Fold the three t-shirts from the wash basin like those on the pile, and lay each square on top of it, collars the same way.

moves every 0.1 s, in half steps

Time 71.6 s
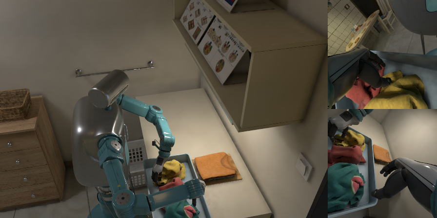C537 R530795468500600500543500590059t515510625i522584626m504584626e454753431 L483829527500600500541500591039t515480624i521426625m504426625e476784616

L504544505e503496507
L503528503
hold
hold
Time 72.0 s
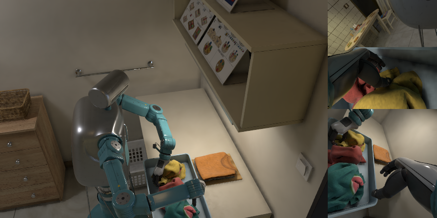C537 R530795468500600500543500591059t515510625i522584626m504584626e454753431 L483834528500600500541500591039t515480624i521426625m504426625e476784617

hold
L500502500
L500506500
L500510500
L500512500
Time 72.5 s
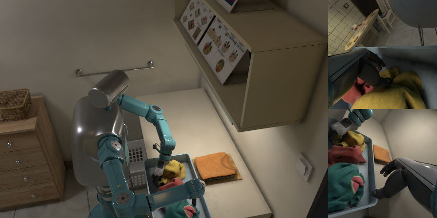C537 R530795468500600500543500590059t515510625i522584626m504584626e454753431 L483835528500600500541500591039t515480624i521426625m504426625e476784617

L500512500
L500512500
L500512500
L500512500
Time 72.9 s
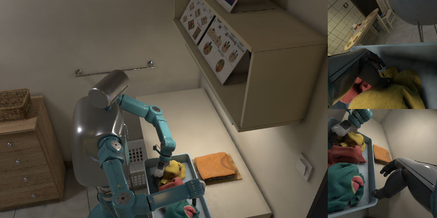C537 R530795468500600500543500590059t515510625i522584626m504584626e454753431 L483837528500600500541500591039t515480624i521426625m504426625e476786617

L500512500
L500512500
L500512500
L500512500
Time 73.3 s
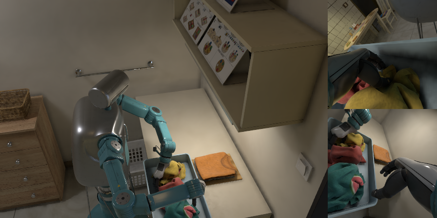C537 R530795468500600500543500591059t515510625i522584626m504584626e454753431 L483840528500600500541500591039t515480624i521426625m504426625e475787616

L500512500t500501500
L500514500t500501501
L500500500
hold
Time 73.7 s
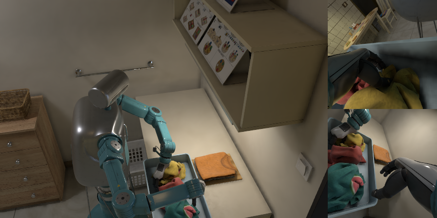C537 R530795468500600500543500590059t515510625i522584626m504584626e454753431 L483840528500600501541499591040t515481625i521426625m504426625e475787616

hold
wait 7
Lt500495499i500503500m500503500
Li500504500m500505500
Lt500496500i500504500
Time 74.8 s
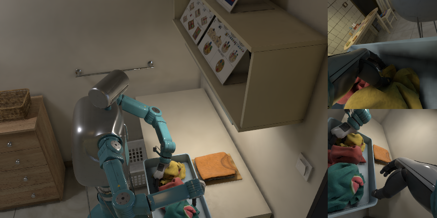C537 R530795468500600500543500591059t515510625i522584626m504584626e454753431 L483840528500600501541500591035t515478624i521428625m504428625e475787616

Lt501494499m500501500
L500502500t501483496i500509498m500503499
L500504500t502475493i500514496m500506498
Lt501482495i500512497
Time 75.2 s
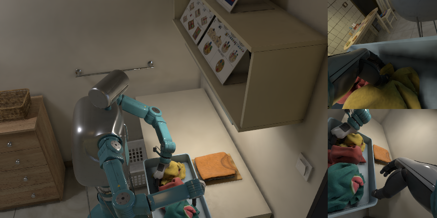C537 R530795468500600500543500590059t515510625i522584626m504584626e454753431 L483841528500600500541500591014t516464621i521437623m504433624e475787616

Lt500494499i500504499
L500502500t500504503i500498502m500501501
L500504500t499507503i500497502
L500504500t499507503i500497502
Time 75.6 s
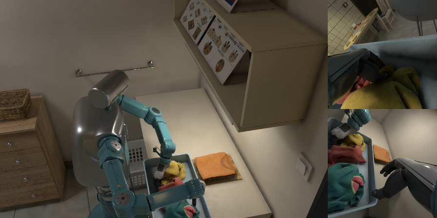C537 R530795468500600500543500590059t515510625i522584626m504584626e454753431 L483841528500600500541500591007t516460621i521440624m504436624e474788616

L500504500i500499501m500501501
L500506500t500505502
hold
Li500499500
Lt500505501
L501504502t499503502i500502501m500504500
Lt500498500i500504499m500502499
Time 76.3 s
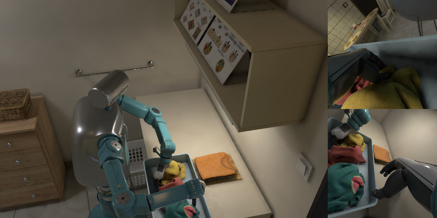C537 R530795468500600500543500590059t515510625i522584626m504584626e454753431 L483841528500600500541500591009t516463623i521438625m504439625e474788616

Lt501486495i500511496m500506497
Lt503476490i499517493m500509496
Lt503474487i499518492m501510496
Lt504473485i499519491m501509496
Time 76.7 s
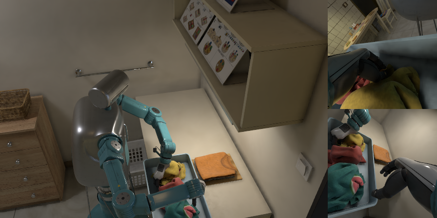C537 R530795468500600500543500591059t515510625i522584626m504584626e454753431 L483841528500600500541500591000t516457621i521443624m504444623e474788616

L500504500t504473485i499520491m501508497
Lt504472484i500521490
hold
Li500522490m500509496
Lt505472484
L501504502i501522490
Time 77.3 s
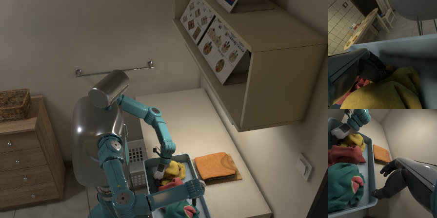C537 R530795468500600500543500590059t515510625i522584626m504584626e454753431 L483841528500600500541500591000t517456621i521444624m505446623e474788616

Lt503471484i498522490
Lt503471484m500508497
hold
Li498523489
Lt503470483i498524489m501508496
hold
Li499524488
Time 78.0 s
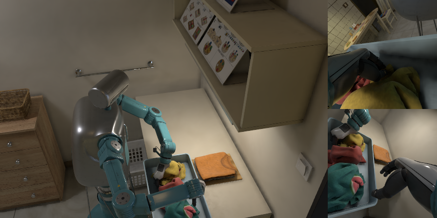C537 R530795468500600500543500590059t515510625i522584626m504584626e454753431 L483841528500600500541500591000t517455622i520443625m505448623e474788616

Li499525488
L500498500t504470483m500509496
L501490504
L501482504
L503478503t503469482i498526487
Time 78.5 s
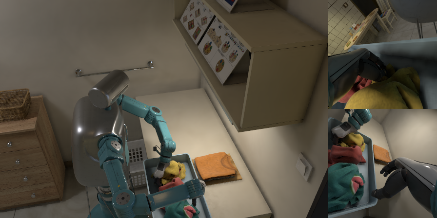C537 R530795468500600500543500591059t515510625i522584626m504584626e454753431 L483839528500600500541500591000t517455622i521443625m503450623e475787617

L503474503
L504472505
L504472505
L506470504
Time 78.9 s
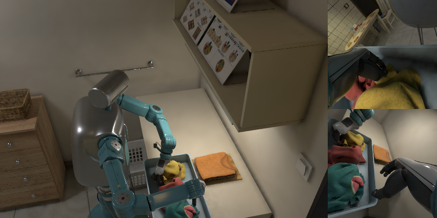C537 R530795468500600500543500591059t515510625i522584626m504584626e454753431 L484833529500600500541500591000t517454622i521443626m503450623e476784618

L507466506498500501500
L508458510494494502500e512472525
L509454511490486502500e515466537
L512450514488484503500
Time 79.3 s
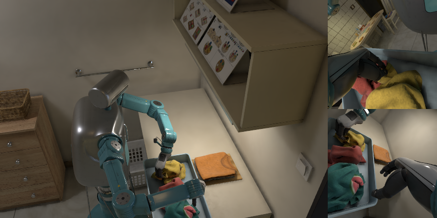C537 R530795468500600500543500591059t515510625i522584626m504584626e454753431 L486824531499600495535505594000t517454622i521443626m503450623e479779622

L512448514489484504500
L512446514489484504500m502508496
L512446514489484504500
L512448514488484503500
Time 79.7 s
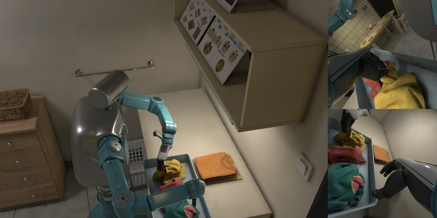C537 R530795468500600500543500591059t515510625i522584626m504584626e454753431 L489813534497599487523513596000t518454622i521443626m506449623e479777630

L512454513490486502500
L505474507494492502500
Lt502469482
L500500500
hold
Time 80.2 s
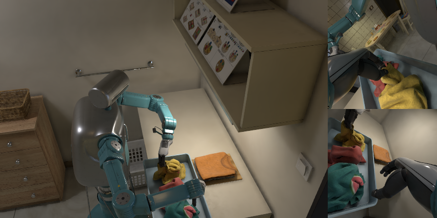C537 R530795468500600500543500590059t515510625i522584626m504584626e454753431 L490808535497599483518517597000t519454622i521443626m506449624e479776634

hold
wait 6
Lm499509495
hold
hold
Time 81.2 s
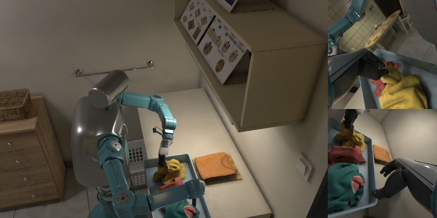C537 R530795468500600500543500591059t515510625i522584626m504584626e454753431 L490808535497599483518517597000t519454622i521442626m505449624e479776634

Li498528486
hold
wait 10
L506466510491492499500e499486524
L515432522483484500500
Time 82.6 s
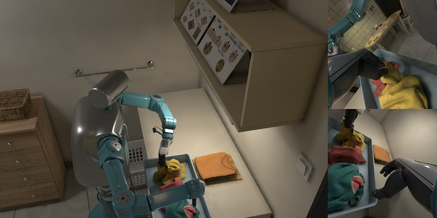C537 R530795468500600500543500590059t515510625i522584626m504584626e454753431 L490808535497598483518517597000t519452622i521442626m505451623e479775635

L518414529481480501500
L516416530481480501500
L516414528480480499500
L515414526480482499500
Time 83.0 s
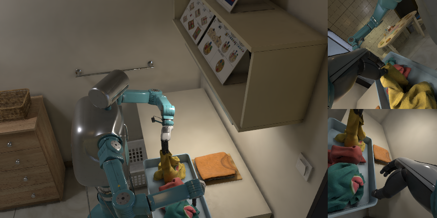C537 R530795468500600500543500591059t515510625i522584626m504584626e454753431 L494788541502594467503533594000t520452622i521442626m505451623e477771645

L515416526481482501500
L516416528481482501500e490476539
L516416528481482501500
L516418528480482499500
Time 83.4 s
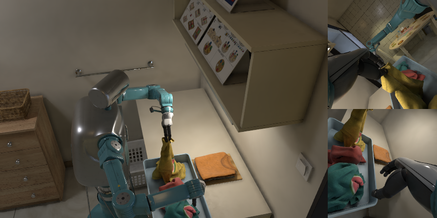C537 R530795468500600500543500591059t515510625i522584626m504584626e454753431 L497770546506589455490545589000t520452622i521441626m505451623e475766653

L515418531480482497500i498529485
L515420537481482495500
L514420540481484495500
L515420542480486493500
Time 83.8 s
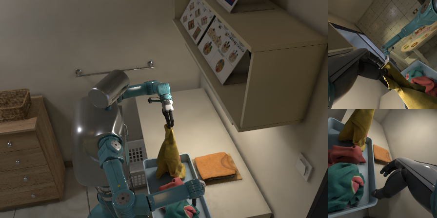C537 R530795468500600500543500591059t515510625i522584626m504584626e454753431 L501752553515582444481558579000t520452622i521442626m505452622e472762660

L515420542482486492500
L515422542482484492500e482476531
L514424540481484495500
L513424538480484493500
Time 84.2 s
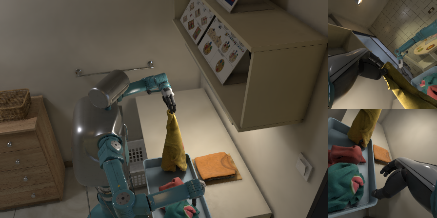C537 R530795468500600500543500591059t515510625i522584626m504584626e454753431 L504736562526572436476569568000t520452622i521441626m505452622e469758666

L516424539480484493500
L516424541482484492500
L515428543483484494500
L513434549483484494500
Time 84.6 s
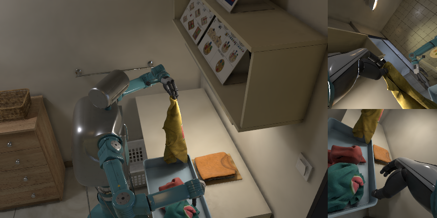C537 R530795468500600500543500591059t515510625i522584626m504584626e454753431 L508719570537562430473579556000t520451621i521441626m505453622e466755670

L516446560487486494500
L517458573491490495500
L518470581494490496500
L518478583495490498500
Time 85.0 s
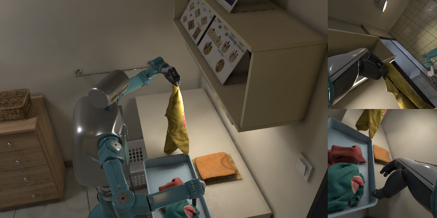C537 R530795468500600500543500591059t515510625i522584626m504584626e454753431 L511710583544555429471583547000t520451621i521441626m505453622e461754675

L501500497500500500500
hold
hold
hold
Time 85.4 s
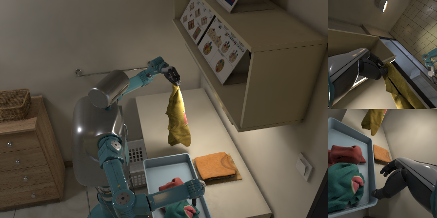C537 R530795468500600500543500590059t515510625i522584626m504584626e454753431 L511710583544555429471583547000t521451621i521441626m505453622e461754675

hold
hold
hold
hold
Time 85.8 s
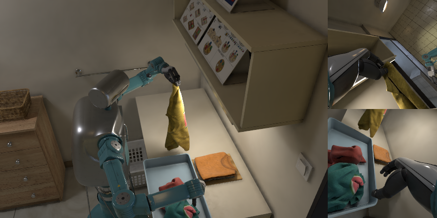C537 R530795468500600500543500591059t515510625i522584626m504584626e454753431 L511710583544555429471583547000t521451621i521441626m505453622e461754675

hold
hold
hold
hold
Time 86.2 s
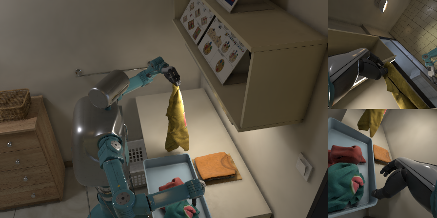C537 R530795468500600500543500591059t515510625i522584626m504584626e454753431 L511710582544555429471583547000t521451621i521441626m505453622e461754675

hold
hold
hold
hold
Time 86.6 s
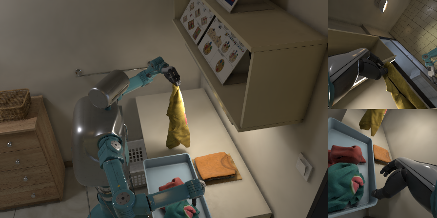C537 R530795468500600500543500591059t515510625i522584626m504584626e454753431 L511710582544555429471583547000t521451621i521441626m505453622e461754675

hold
hold
hold
hold
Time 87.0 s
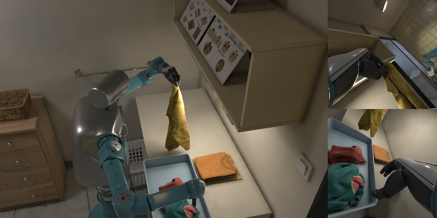C537 R530795468500600500543500591059t515510625i522584626m504584626e454753431 L511710582544555429471583547000t521451621i521441626m505453622e461754675

hold
hold
hold
hold
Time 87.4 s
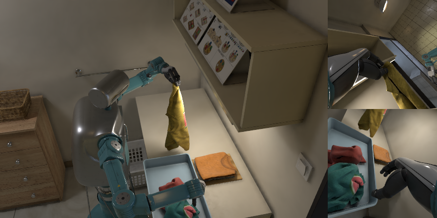C537 R530795468500600500543500591059t515510625i522584626m504584626e454753431 L511710582544555429471583547000t521451621i521441626m505453622e461754675

hold
hold
hold
hold
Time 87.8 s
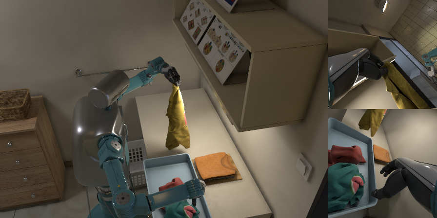C537 R530795468500600500543500591059t515510625i522584626m504584626e454753431 L511710582544555429471583547000t521451621i521441626m505453622e461754675

hold
hold
hold
hold
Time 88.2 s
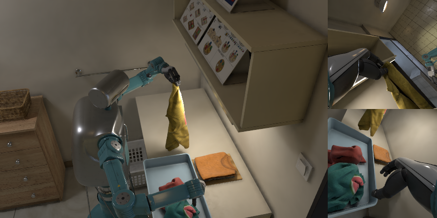C537 R530795468500600500543500591059t515510625i522584626m504584626e454753431 L511710583544555429471583547000t521451621i521441626m505454621e461754675

hold
hold
hold
hold
hold
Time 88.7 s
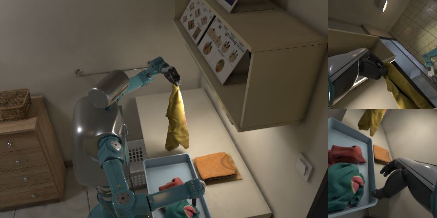C537 R530795468500600500543500590059t515510625i522584626m504584626e454753431 L511710583544555429471583547000t521451621i521441626m505454621e461754675

hold
hold
hold
hold
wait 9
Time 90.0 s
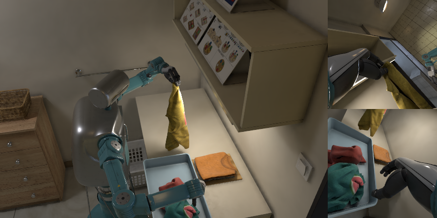C537 R530795468500600500543500591059t515510625i522584626m504584626e454753431 L511710582544555429471583547000t521451621i521441626m505454621e461754675

Re501508502
hold
Re501516502 Le501500497
hold
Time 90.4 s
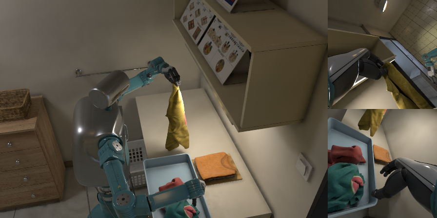C537 R531795468500600500542500591059t515510625i522584626m504584626e454755431 L511710583544555429471583547000t521451621i521441626m505454621e461755675

Re503522503
Re504528505 L500500500
Re505534507
Re507538508
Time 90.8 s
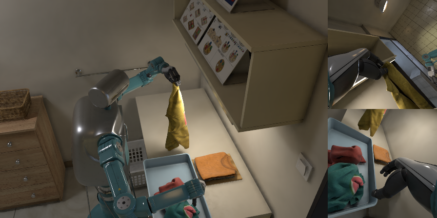C537 R530795468500600500543500590059t515510625i522584626m504584626e455760432 L511710583544555429471583547000t521451621i521441626m505454621e461754675

Re511546511
R496496512506498498500e507550512 L494500502
R489490532517494493500 L485502506
R482484546524492490500 L476504510
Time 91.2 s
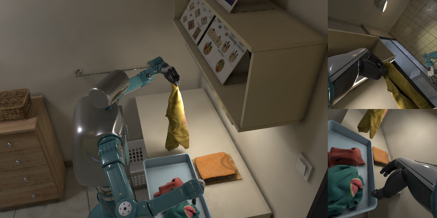C537 R530795470501600503542496591059t515510625i522584626m504584626e455769433 L510711583544555429471583547000t521451621i521441626m505454621e460755675

R482482551528492489500e483536505 L474504510
R482482551528492489500 L476504510
R482484552529492491500 L478504509
R483482554529492491500 L476502510
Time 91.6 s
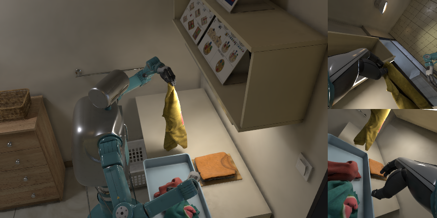C537 R526791481509597523535476590059t515510625i522584626m504584626e452777435 L505711585544555429472583547000t521451621i521441626m505454621e457756678

R483484554528492489500 L477502513
R483484554530492490500 L479502517
R483484554531490492500 L483498526
R483484554531490492500 L484496535
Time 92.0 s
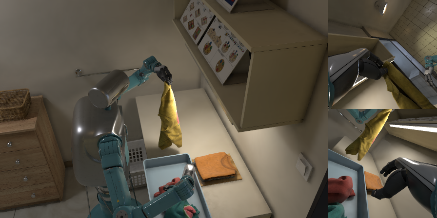C537 R523787495514588546526452584059t515510625i522584626m504584626e451788439 L500712589544555429472583547000t521451621i521441626m505454621e453756682

R482484552531490492500 L486498540
R483484550530490494500 L485498543
R485484549532490494500 L485498543
R483484550532490494500 L486496540e467504520
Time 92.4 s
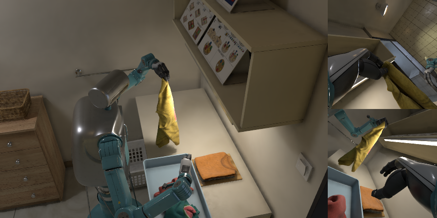C537 R519783506514575565518433573059t515510625i522584626m504584626e451797446 L497711598544555429472583547000t521451621i521441626m505454621e446758686

R482486551531492492500 L486496540
R482486551531492492500 L484494541
R482486552532490494500 L484496541
R487488542524492495500 L489498532
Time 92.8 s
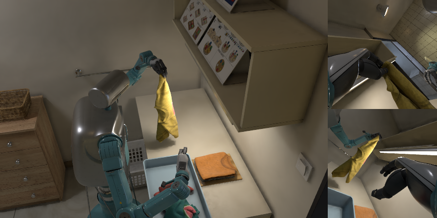C537 R515779517513557581510418556059t515510625i522584626m504584626e450807455 L494710606544555429472583547000t521451621i521441626m505454621e440759689

R494494522512496497500 L496498517
hold
L499500498
R500500500
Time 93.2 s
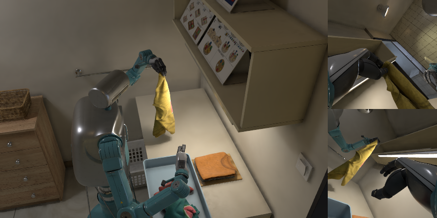C537 R515778520512553584508415552059t515510625i522584626m504584626e450809458 L493710608544555429472583547000t521451621i521441626m505454621e439760690

hold
hold
hold
hold
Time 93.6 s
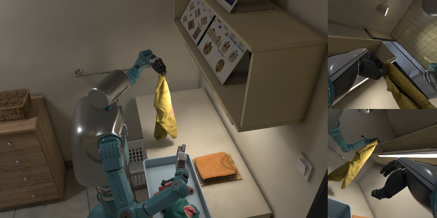C537 R515778520512553584508415552059t515510625i522584626m504584626e450809458 L493710608544555429471583547000t521451621i521441626m505454621e439760690

hold
hold
hold
hold
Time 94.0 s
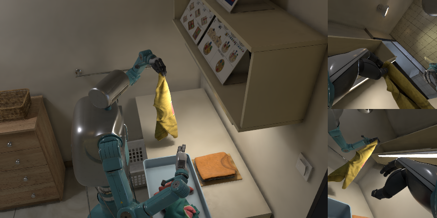C537 R515778520512553584508415552059t515510625i522584626m504584626e450809458 L493710608544555429471583547000t521451621i521441626m505454621e439760690

hold
hold
hold
hold
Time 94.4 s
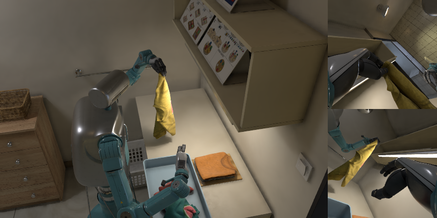C537 R515778520512553584508415552059t515510625i522584626m504584626e450809458 L493710608544555429471583547000t521451621i521441626m505454621e439760690

hold
hold
hold
hold
